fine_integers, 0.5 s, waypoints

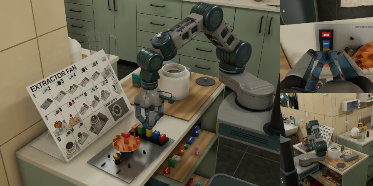R 370 328 70, 1 0 -100, 76 65 1, 0, tips 0 -10 159, 11 0 160, 0 9 160, -11 0 159. Base. Camera -175 1287 797, 46 -75 -47, -86 -51 -1
37043,32812,7027,13161,28447,65,6,0,-962,15853,1106,0,16005,0,944,15955,-1150,0,15881,0,0,0

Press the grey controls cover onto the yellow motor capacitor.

37294,31601,9848,13311,28426,-39,9046,0,-5454,15758,5513,0,15703,0,5585,15723,-5599,0,15744,1,0,2
